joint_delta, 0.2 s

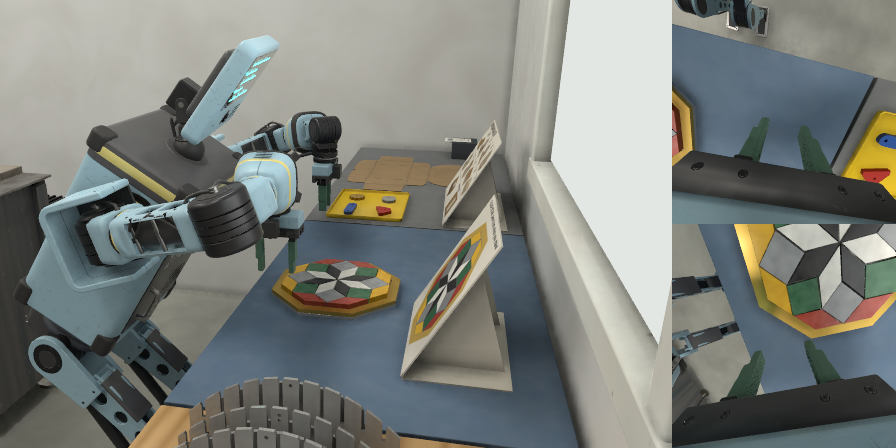R joints 140 29 -88 127 -71 89 8, 357 -80 952, 0 0 -100, 100 -1 0, 56. L joints 133 80 -80 129 105 -105 51, 369 364 957, 0 0 -100, 1 100 0, 41. Torso joints 328. Base. Camera 704 -1259 1464, -17 93 -32, 98 19 1

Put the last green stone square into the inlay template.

R513518504520520502503500 L498500498500498502499500 T501 B500500500
